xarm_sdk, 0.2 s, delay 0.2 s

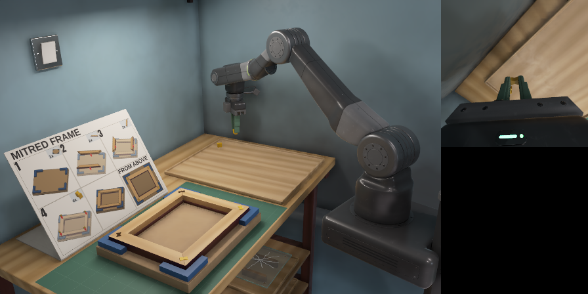R 751 -132 902, 0 0 -100, -91 40 0, 17. Base. Camera -390 1015 1470, 68 -63 -37, -69 -72 -3
arm.set_servo_cartesian([751.0, -131.9, 902.1, -179.8, -0.1, -113.8])
arm.set_gripper_position(130)
base.move(0.0, 0.0, 0.0)

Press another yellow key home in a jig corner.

arm.set_servo_cartesian([726.8, -81.5, 905.1, -179.9, -0.1, -108.3])
arm.set_gripper_position(0)
base.move(0.1, -0.1, 0.0)
